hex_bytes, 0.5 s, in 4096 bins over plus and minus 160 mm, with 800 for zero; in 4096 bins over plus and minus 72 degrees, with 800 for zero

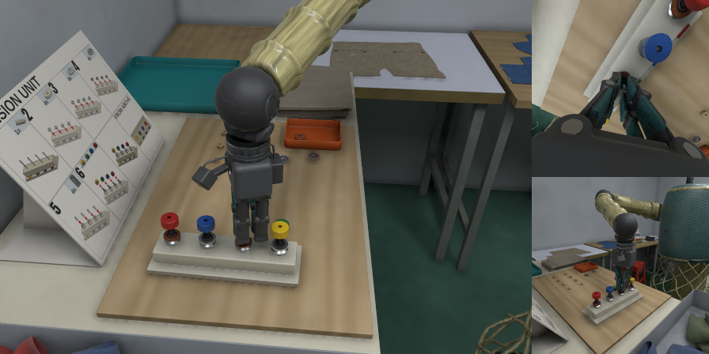R -26 537 609, 0 100 0, -21 0 98, 11. Base. Camera 1426, 0 58 81, 100 0 0

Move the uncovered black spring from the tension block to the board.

7557C5533800800800ECF800800800
